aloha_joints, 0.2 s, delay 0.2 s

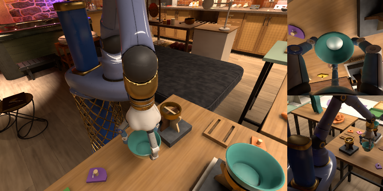R joints 29 29 -16 108 11 44 -75, 388 -293 109, 0 0 -100, 91 41 0, 92, tips 0 -58 147, 46 26 147, -45 26 147. Torso joints 584. Base. Camera 544 -535 488, -43 69 -59, 87 50 -5
[0.510, 0.512, -0.271, 1.891, 0.189, 0.766, -1.306, 0.65, 0.000, -0.058, 0.147, 0.046, 0.026, 0.147, -0.045, 0.026, 0.147, 0.584, 0.000, 0.000, 0.000]

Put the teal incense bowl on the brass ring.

[0.499, 0.474, -0.279, 1.886, 0.174, 0.808, -1.291, 0.54, 0.000, -0.046, 0.147, 0.027, 0.017, 0.145, -0.027, 0.017, 0.145, 0.584, 0.000, 0.000, 0.000]
